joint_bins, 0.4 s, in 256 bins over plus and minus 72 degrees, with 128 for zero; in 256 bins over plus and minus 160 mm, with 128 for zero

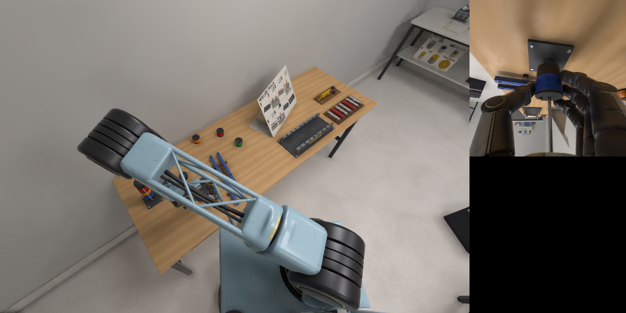R joints -62 68 -10 113 106 -26 -89, 492 303 864, 42 -41 -81, 74 67 5, 42, tips 0 -32 175, 30 30 177, 0 34 178, -30 24 177. Torso joints 755. Base. Camera 10 199 1894, 56 -3 -83, -6 -100 0

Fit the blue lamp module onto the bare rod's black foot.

130 129 130 126 133 124 127 46 128 128 128 128 128 128 128 128 128 128 128 128 128 128 128 128
